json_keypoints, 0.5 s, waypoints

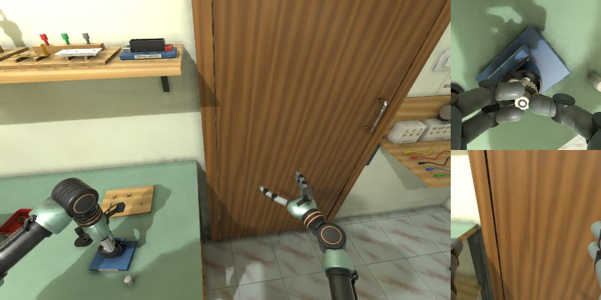R 652 -105 155, 86 50 -7, 50 -86 4, 126, tips 0 -75 146, 12 74 147, -12 74 147. L 383 410 86, 2 4 -100, -59 -81 -4, 3, tips 0 11 128, 12 -9 130, -12 -9 130. Base. Camera 137 15 699, 77 12 -63, 16 -99 0
{"right": {"points": [548.1, -165.2, 163.3, 614.9, -42.3, 151.4, 688.4, -168.4, 157.7], "thumb": [0.0, -74.9, 145.6], "index": [11.5, 73.6, 146.7], "middle": [-11.5, 73.6, 146.7]}, "left": {"points": [380.8, 405.8, 205.8, 375.9, 401.0, 85.4, 389.4, 419.5, 86.3], "thumb": [0.0, 10.8, 128.5], "index": [11.5, -9.4, 130.1], "middle": [-11.5, -8.9, 129.9]}, "base": [0.0, 0.0, 0.000]}

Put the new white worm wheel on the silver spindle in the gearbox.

{"right": {"points": [548.4, -165.7, 162.9, 615.2, -42.7, 151.0, 688.7, -168.9, 157.3]}, "left": {"points": [378.8, 405.6, 181.9, 376.4, 402.1, 61.6, 388.4, 418.8, 62.6], "thumb": [0.0, 8.2, 127.1], "index": [11.5, -7.1, 129.1], "middle": [-11.5, -6.8, 129.0]}, "base": [0.0, 0.1, 0.000]}
